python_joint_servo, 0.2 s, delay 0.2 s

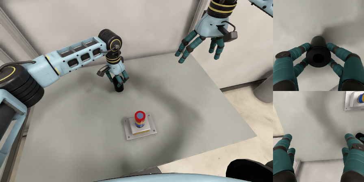R joints 105 56 -83 100 -78 107 133, 463 -261 278, 0 0 -100, -5 100 0, 112, tips 19 -66 131, 19 66 131, -19 66 131, -19 -66 131. L joints 80 15 -85 70 -100 89 98, 542 47 80, 1 0 -100, 73 68 0, 32, tips 19 24 130, 19 -24 130, -19 -25 131, -19 25 130. Torso joints 714. Base. Camera 128 -9 554, 58 -6 -81, -10 -100 0
right.servo_j([1.839, 0.983, -1.452, 1.744, -1.359, 1.874, 2.319])
right.gripper.move(0.112)
right.move_thumb(0.019, -0.066, 0.131)
right.move_index(0.019, 0.066, 0.131)
right.move_middle(-0.019, 0.066, 0.131)
right.move_ring(-0.019, -0.066, 0.131)
left.servo_j([1.404, 0.261, -1.480, 1.221, -1.745, 1.553, 1.703])
left.gripper.move(0.032)
left.move_thumb(0.019, 0.024, 0.130)
left.move_index(0.019, -0.024, 0.130)
left.move_middle(-0.019, -0.025, 0.131)
left.move_ring(-0.019, 0.025, 0.130)
torso.move(0.714)
base.move(0.000, 0.000, 0.000)

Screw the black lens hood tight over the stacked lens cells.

right.servo_j([1.839, 0.984, -1.452, 1.745, -1.359, 1.874, 2.319])
left.servo_j([1.502, 0.311, -1.401, 1.549, -1.648, 1.715, 2.014])
left.gripper.move(0.017)
left.move_thumb(0.018, 0.004, 0.122)
left.move_index(0.019, 0.007, 0.116)
left.move_middle(-0.019, 0.008, 0.116)
left.move_ring(-0.019, -0.008, 0.116)
